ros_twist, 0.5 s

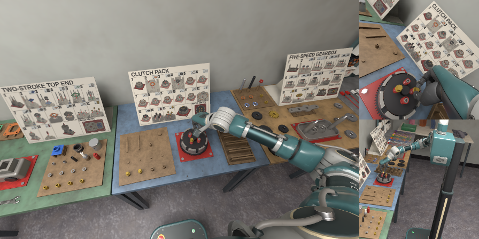R 503 -179 904, 0 0 -100, 93 37 0, 1, tips 14 35 124, 16 58 125, 7 45 63, -10 41 57, -22 41 52. Base. Head -11 53. Camera 126 -20 1528, 59 -11 -80, -19 -98 0

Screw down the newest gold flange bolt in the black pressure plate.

twist: {linear: {x: 0.002, y: -0.003, z: 0.002}, angular: {x: 0.01, y: -0.02, z: -2.00}}
gripper: {position: 0.000}
thumb: {thumb_x: 0.000, thumb_y: 0.000, thumb_z: 0.000}
index: {index_x: 0.000, index_y: 0.000, index_z: 0.000}
middle: {middle_x: 0.000, middle_y: 0.000, middle_z: 0.000}
ring: {ring_x: -0.002, ring_y: 0.002, ring_z: -0.002}
little: {little_x: 0.000, little_y: 0.000, little_z: 0.000}
cmd_vel: {linear: {x: 0.000, y: 0.000}, angular: {z: 0.000}}
head: {pan: 0.00, tilt: 0.00}
